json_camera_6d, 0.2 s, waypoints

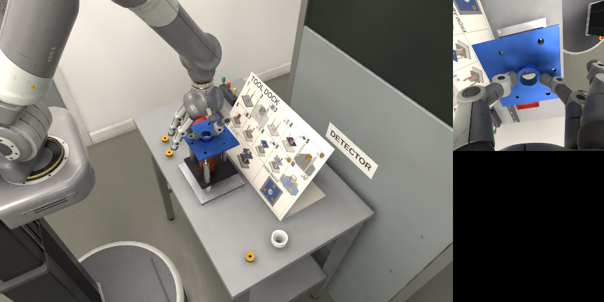R -63 -56 1038, 1 66 75, -97 19 -16, 35, tips 0 -30 175, 30 102 173, 0 28 177, -30 102 173. Base. Camera 1792, -1 -66 -75
{"arm": {"position": [-0.063, -0.056, 1.038], "rotation": [0.250, 0.725, -0.642, -0.968, 0.191, -0.161], "gripper": 0.035, "thumb": [0.000, -0.030, 0.175], "index": [0.030, 0.102, 0.173], "middle": [0.000, 0.028, 0.177], "ring": [-0.030, 0.102, 0.173]}, "base": [0.000, 0.000, 0.000]}

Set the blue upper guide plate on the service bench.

{"arm": {"position": [-0.053, -0.069, 1.009], "rotation": [0.253, 0.724, -0.641, -0.967, 0.195, -0.161], "gripper": 0.021, "thumb": [0.000, 0.005, 0.160], "index": [0.030, 0.099, 0.175], "middle": [0.000, -0.023, 0.149], "ring": [-0.030, 0.099, 0.175]}, "base": [0.000, 0.000, 0.000]}
